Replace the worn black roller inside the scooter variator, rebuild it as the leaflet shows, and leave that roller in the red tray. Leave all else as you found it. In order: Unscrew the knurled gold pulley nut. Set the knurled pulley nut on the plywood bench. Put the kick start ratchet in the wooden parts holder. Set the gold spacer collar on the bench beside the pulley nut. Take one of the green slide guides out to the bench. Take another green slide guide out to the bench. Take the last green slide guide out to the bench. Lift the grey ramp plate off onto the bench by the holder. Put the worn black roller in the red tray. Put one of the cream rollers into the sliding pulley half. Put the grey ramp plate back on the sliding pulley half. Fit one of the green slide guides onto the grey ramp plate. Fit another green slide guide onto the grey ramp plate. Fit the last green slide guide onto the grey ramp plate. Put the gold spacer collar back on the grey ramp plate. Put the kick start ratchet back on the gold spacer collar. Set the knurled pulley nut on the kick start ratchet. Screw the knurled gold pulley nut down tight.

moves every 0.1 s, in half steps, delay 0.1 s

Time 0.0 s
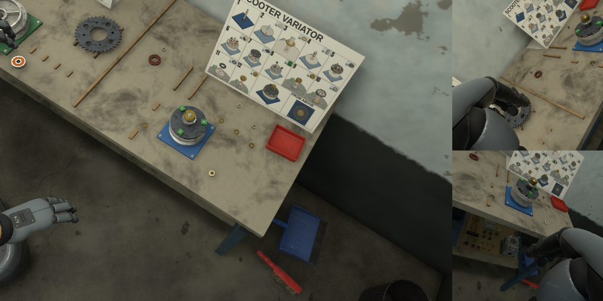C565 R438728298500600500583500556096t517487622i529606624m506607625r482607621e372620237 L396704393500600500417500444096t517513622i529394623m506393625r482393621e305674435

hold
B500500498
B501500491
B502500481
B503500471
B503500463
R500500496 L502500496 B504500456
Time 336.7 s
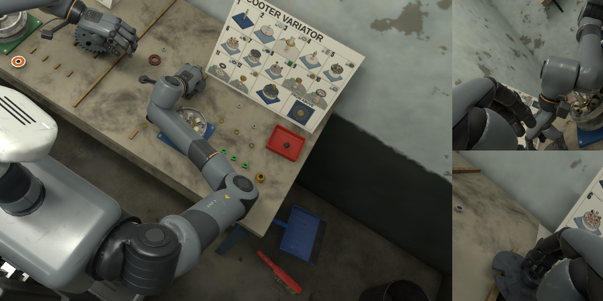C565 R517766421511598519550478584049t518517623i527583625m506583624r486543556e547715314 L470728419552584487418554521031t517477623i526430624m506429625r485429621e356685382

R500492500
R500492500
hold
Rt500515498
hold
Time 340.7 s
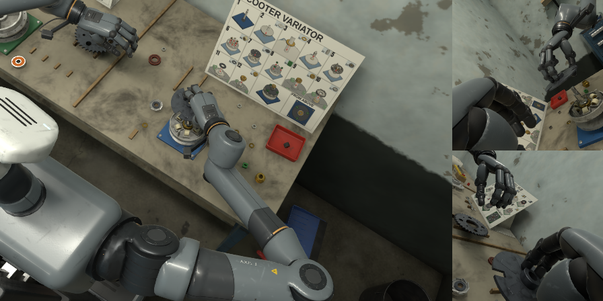C565 R521732378482590540472457586049t518516623i527582625m506583624r486543556e572680260 L470728419552584487418554521031t517477623i526430624m506429625r485429621e356686382

R501526488
R499518492500496502500t500516498i500490499
R500508496
hold
hold
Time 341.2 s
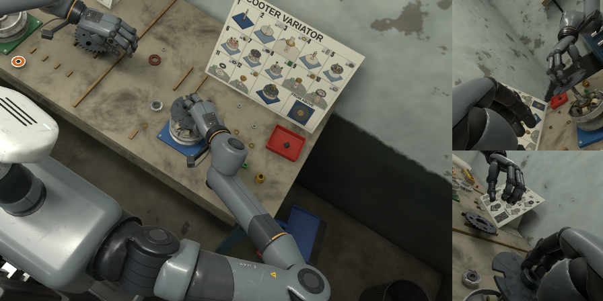C565 R521738376480590539469457585049t517516623i527582625m506583624r486543556e572682258 L470728419552584487418554521031t517477623i526430624m506429625r485429621e356686382

R500500500500500498500
R500502500500498498500
R500504500502496496500
R500504500502496496500
R502504500502496496500
R502504500502496496500
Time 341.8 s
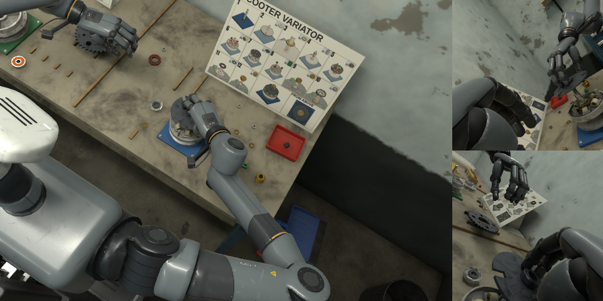C565 R521739376482590539467457584049t517516623i527582625m506583624r486543556e572683259 L470728419552584487418554521031t517477623i526430624m506429625r485429621e356686382

R502504500502496496500
R500502502
hold
R500500500
hold
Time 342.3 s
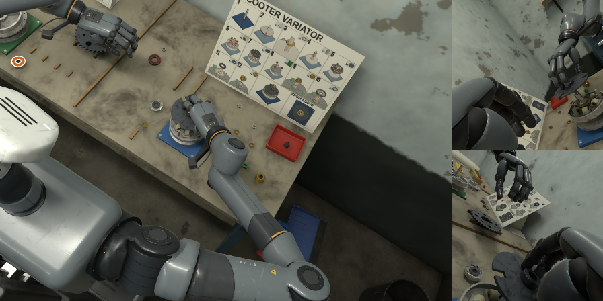C565 R522740377483590540463457582049t517516623i527582625m506583624r486543556e572683259 L470728419552584487418554521031t517477623i526430624m506429625r485429621e356686382

hold
hold
R498500498
R498504500
R500504500
R502504500
